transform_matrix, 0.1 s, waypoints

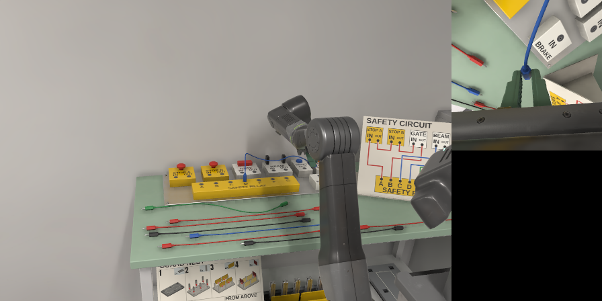R 637 -131 984, 5 -39 -92, 81 -52 26, 13. Base. Camera -498 411 1575, 89 -17 -41, -18 -98 2
matrix: 0.583 0.811 0.048 0.637 0.759 -0.523 -0.389 -0.131 -0.290 0.264 -0.920 0.984; gripper: 0.013
base: 0.000 0.000 0.000

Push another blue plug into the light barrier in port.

matrix: 0.787 0.564 0.251 0.689 0.610 -0.771 -0.183 -0.096 0.090 0.297 -0.951 0.998; gripper: 0.000
base: 0.000 0.000 0.001
